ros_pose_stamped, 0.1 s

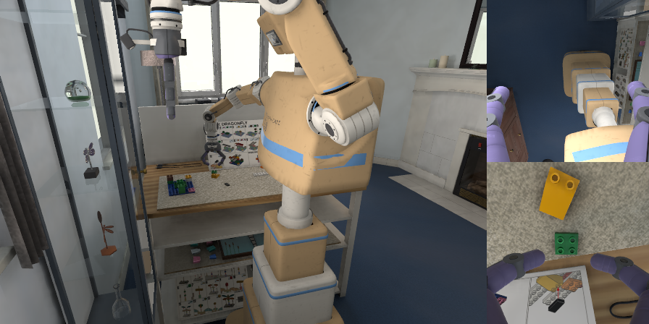R 201 -696 55, 0 1 -100, 98 -22 0, 45, tips 0 -31 134, 0 30 131. L 397 182 545, 4 0 -100, 0 -100 0, 126, tips 0 75 146, 0 -74 147. Base. Camera 390 796 641, -22 -91 -35, -97 24 -1
right_pose: {position: {x: 0.2014, y: -0.6960, z: 0.0546}, orientation: {x: -0.781, y: -0.625, z: -0.002, w: 0.002}}
right_gripper: {position: 0.0452}
right_thumb: {thumb_x: 0.0000, thumb_y: -0.0314, thumb_z: 0.1337}
right_index: {index_x: 0.0000, index_y: 0.0304, index_z: 0.1311}
left_pose: {position: {x: 0.3973, y: 0.1822, z: 0.5450}, orientation: {x: -1.000, y: 0.000, z: -0.022, w: 0.000}}
left_gripper: {position: 0.1261}
left_thumb: {thumb_x: 0.0000, thumb_y: 0.0745, thumb_z: 0.1460}
left_index: {index_x: 0.0000, index_y: -0.0741, index_z: 0.1465}
base: {forward: 0.0000, left: 0.0000, turn_left: 0.000}

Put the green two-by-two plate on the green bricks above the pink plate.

right_pose: {position: {x: 0.1979, y: -0.7001, z: 0.0487}, orientation: {x: -0.781, y: -0.625, z: -0.001, w: 0.001}}
right_gripper: {position: 0.0464}
right_thumb: {thumb_x: 0.0000, thumb_y: -0.0337, thumb_z: 0.1322}
right_index: {index_x: 0.0000, index_y: 0.0298, index_z: 0.1303}
left_pose: {position: {x: 0.3975, y: 0.1823, z: 0.5449}, orientation: {x: -1.000, y: 0.000, z: -0.022, w: 0.000}}
